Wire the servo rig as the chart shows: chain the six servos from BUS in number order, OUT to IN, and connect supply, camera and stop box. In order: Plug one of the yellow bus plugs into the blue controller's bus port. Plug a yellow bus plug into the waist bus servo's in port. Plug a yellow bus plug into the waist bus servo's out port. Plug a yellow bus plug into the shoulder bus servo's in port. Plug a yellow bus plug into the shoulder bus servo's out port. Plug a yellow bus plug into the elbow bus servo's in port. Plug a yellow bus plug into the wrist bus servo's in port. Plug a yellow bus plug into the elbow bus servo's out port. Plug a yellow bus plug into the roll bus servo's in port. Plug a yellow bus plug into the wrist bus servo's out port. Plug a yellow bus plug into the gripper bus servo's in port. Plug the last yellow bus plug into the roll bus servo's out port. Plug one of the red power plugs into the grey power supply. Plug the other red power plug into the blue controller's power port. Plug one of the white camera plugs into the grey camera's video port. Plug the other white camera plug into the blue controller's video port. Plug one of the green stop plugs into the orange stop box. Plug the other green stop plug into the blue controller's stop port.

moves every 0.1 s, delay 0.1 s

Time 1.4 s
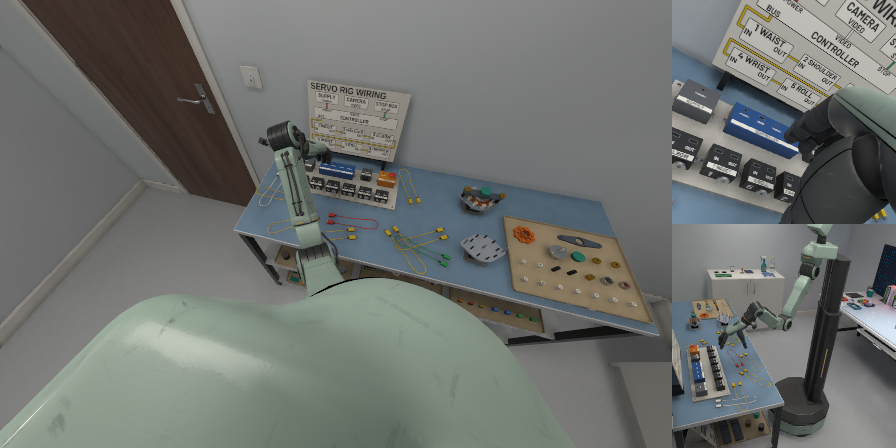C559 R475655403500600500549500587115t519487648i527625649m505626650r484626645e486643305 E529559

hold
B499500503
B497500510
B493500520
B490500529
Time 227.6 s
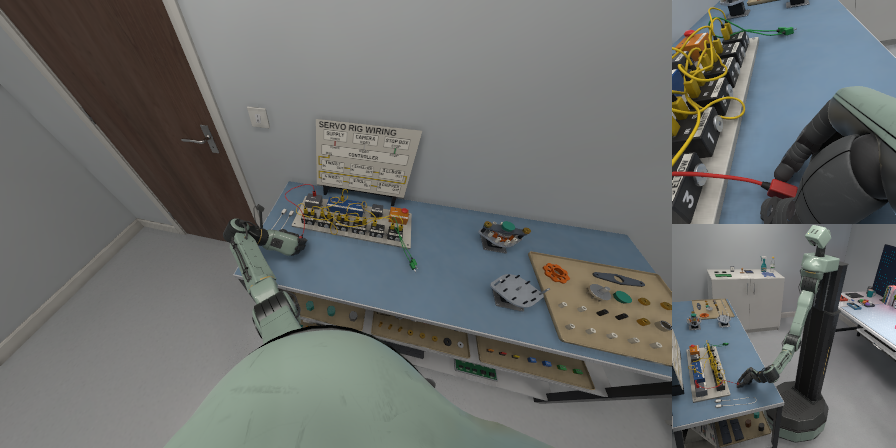C550 R461691390531573561586506449008t520537649i521575650m508553590r487549579e462646296 E492550

Rt500505500i501494500
Ri501494500
Rt500504500i501494500
Rt500504500i501494500
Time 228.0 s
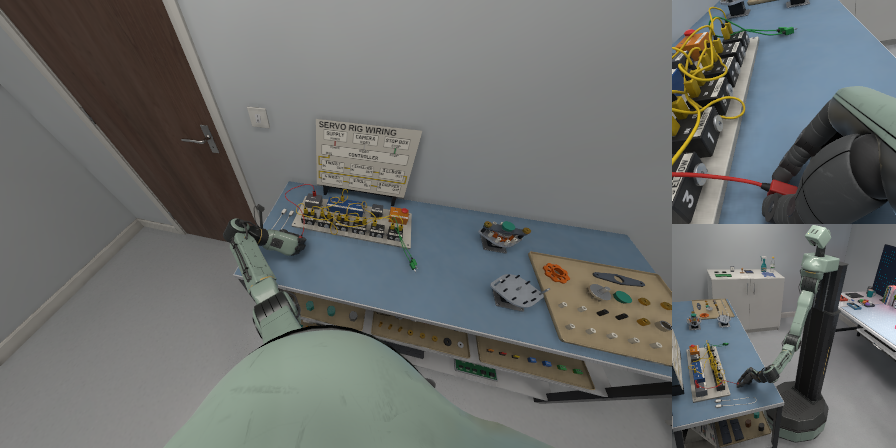C550 R461691390531573561586506449002t520541649i522570651m508553590r487549579e462646296 E492550

Rt500502499i500496498m500500499
R500500500500499500500i500497498m500500497r500500498
R502499499497492498500m500500496r500500497
R504499499493484496500i500498499
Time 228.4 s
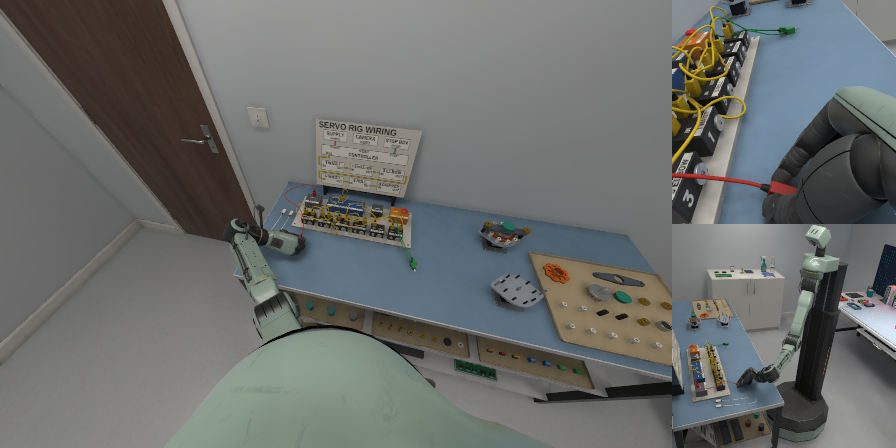C550 R461691390530573562587506451001t520540648i522568650m508553588r487549578e462646296 E492550

R505499499489477495500i500498500r500500498
R506498499486472495500
R506498499485472495500
R505499500484473495500
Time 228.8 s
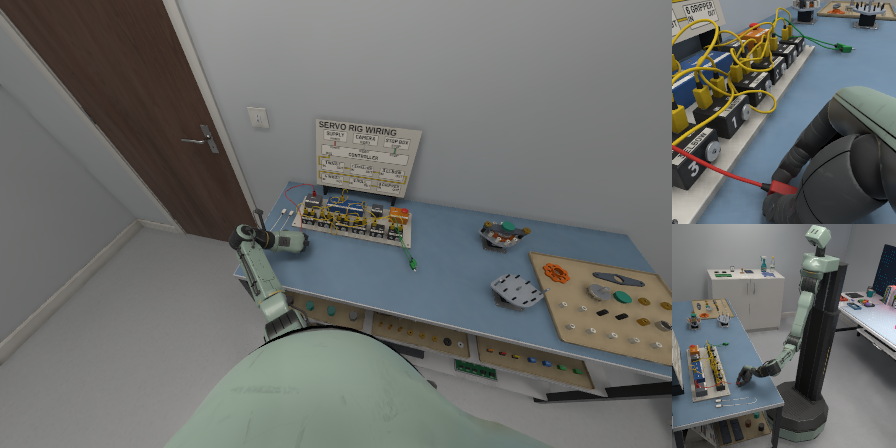C550 R462691389513583555599493486001t520541648i521569651m508553586r487549576e469654287 E492550

R505499502482473494500
R504499502481474493500
R503499502479476493500
R502499502477477492500
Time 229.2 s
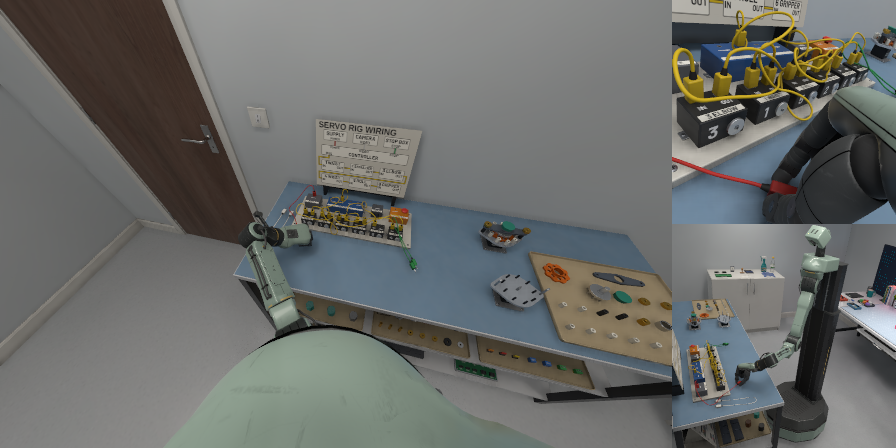C550 R464691389503595532595487529001t520541648i521569651m508553586r487549576e474658283 E492550

R501500503476479490500
R500500504476481487500
R498501504475483485500
R497503503475486484500
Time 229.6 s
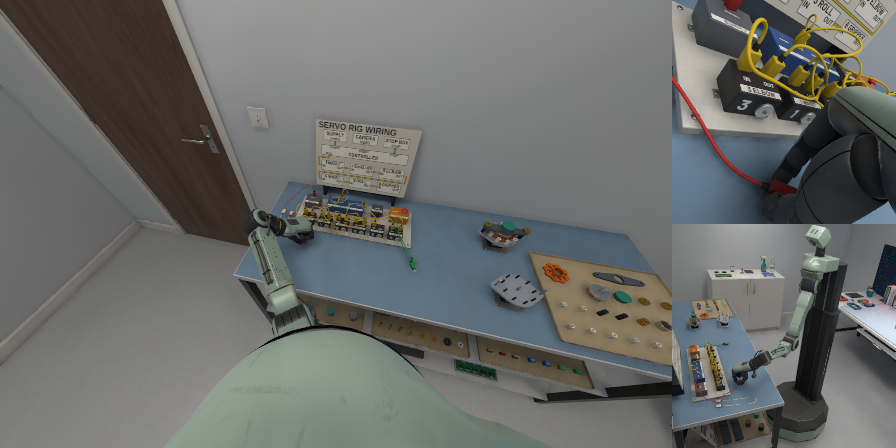C550 R465691389516599498578489561001t520541648i521569651m508553586r487549576e473653291 E492550

R497503503478489484500
R498504502482492485500
R497505502484494486500
R498504502486495488500
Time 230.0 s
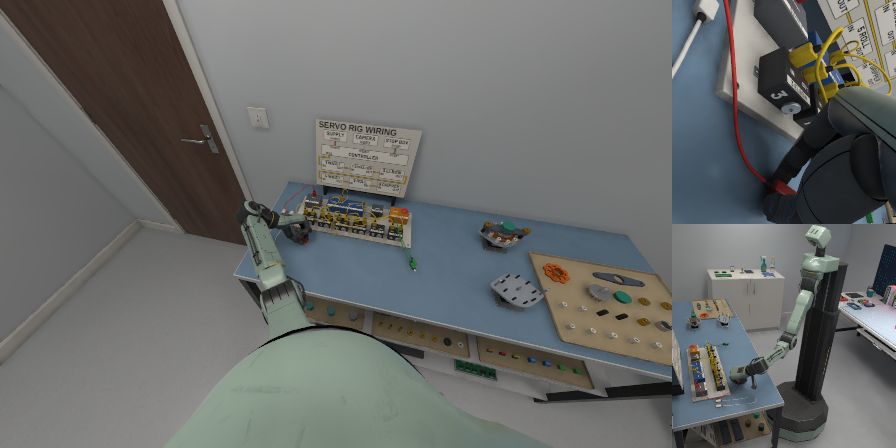C550 R464691389541587471566494575000t519541648i521569651m508553586r487549576e465643303 E492550

R498505501489497489500
R499504501492498492500
hold
hold
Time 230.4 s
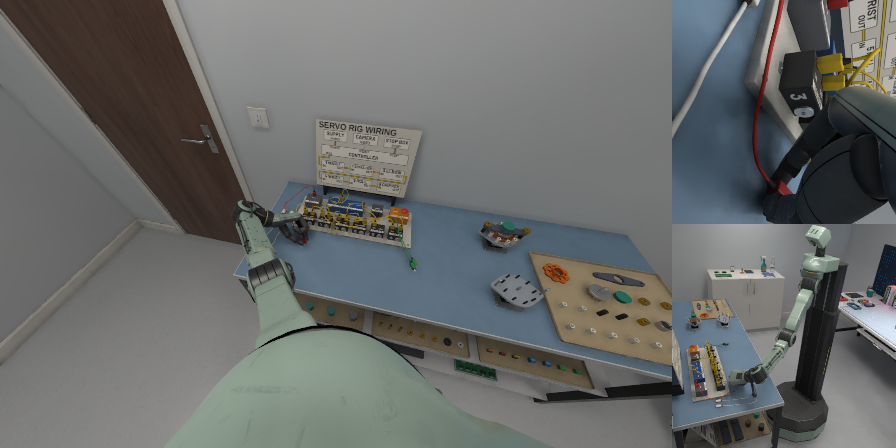C550 R464691389554574460562497579001t519541648i521569651m508553586r487549576e459631312 E492550

hold
R500502500500500500500t501508498i502491497m500500499
Rt502518494i503481492m500500497r500501498
Rt503528489i505472486m500500496r500500497
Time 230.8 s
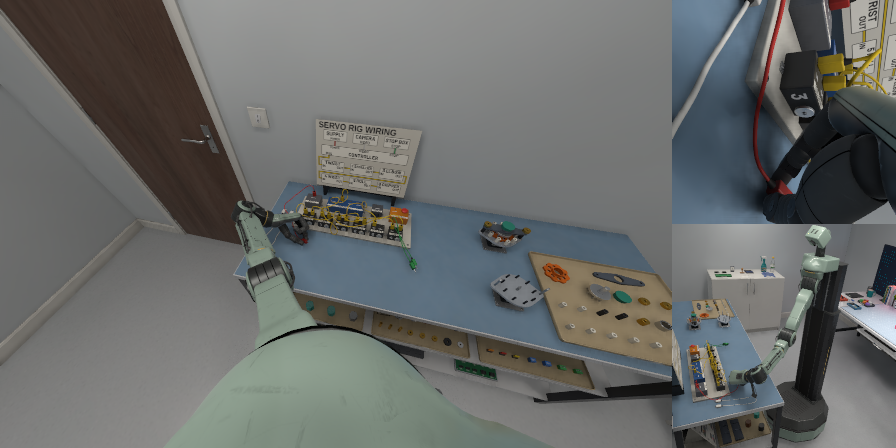C550 R464691389555574460561497579000t520542648i522568650m508553585r487549576e458631312 E492550

Rt503528489i505472486m500500496r500500497
Rm500500496r500501497
Rt504527489i504472487m500500496r500501497
Rr500501497
